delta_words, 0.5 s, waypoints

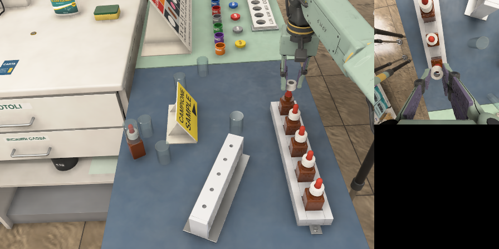R 228 580 711, 0 100 0, -98 0 18, 25. Base. Camera 715, -6 71 70, 100 8 0

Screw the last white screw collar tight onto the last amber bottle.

R down 16 close 3 B500500500
